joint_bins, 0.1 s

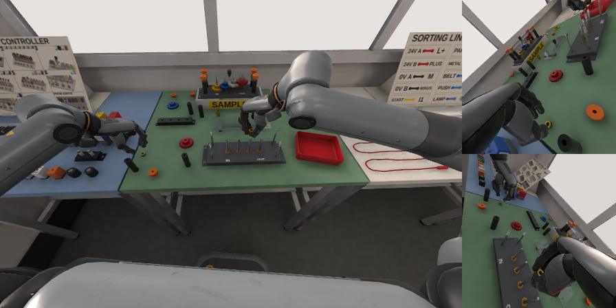R joints 65 68 -53 134 73 -66 37, 485 -37 920, -1 0 -100, 69 72 -1, 7, tips 17 34 123, 24 57 124, 6 59 124, -14 43 57. L joints -22 77 24 133 82 -63 3, 456 348 853, 0 0 -100, -88 47 0, 21, tips 17 -28 123, 25 -65 124, 6 -65 125, -13 -40 66. Torso joints 503. Base. Camera 126 5 1251, 62 4 -78, 6 -100 0

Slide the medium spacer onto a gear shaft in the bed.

125 128 126 129 123 130 128 0 128 128 128 128 128 128 128 128 128 128 128 128 128 128 128 128 128 128 128 55 128 128 128 128 128 128 128 128 128 128 128 128 128 128 128 128
